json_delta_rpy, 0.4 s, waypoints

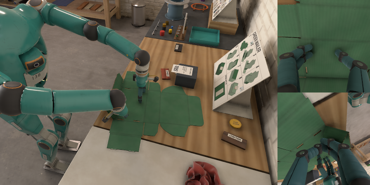R 583 -113 56, -12 49 -87, -87 37 33, 0, tips 0 0 142, 12 -1 144, -12 -1 144. L 653 51 19, 1 1 -100, 8 -100 -1, 60, tips 0 39 146, 12 -38 146, -12 -38 146. Base. Camera 775 -666 742, -13 71 -70, 98 20 1

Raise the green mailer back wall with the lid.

{"right": {"position": {"x": 2.5, "y": -29.5, "z": -2.6}, "rotation": {"roll": 1.0, "pitch": -2.6, "yaw": -9.3}, "thumb": {"thumb_x": 0.0, "thumb_y": 20.1, "thumb_z": -14.0}, "index": {"index_x": 0.0, "index_y": -14.6, "index_z": -8.1}, "middle": {"middle_x": 0.0, "middle_y": -15.8, "middle_z": -9.5}}, "left": {"position": {"x": -0.3, "y": 0.2, "z": -12.0}, "rotation": {"roll": -0.3, "pitch": 0.1, "yaw": 0.1}, "grip": 0.51, "thumb": {"thumb_x": 0.0, "thumb_y": 1.6, "thumb_z": 0.3}, "index": {"index_x": 0.0, "index_y": -0.2, "index_z": -0.1}, "middle": {"middle_x": 0.0, "middle_y": -2.6, "middle_z": 0.7}}, "base": {"forward": -0.2, "left": 0.0, "turn_left": 0.0}}
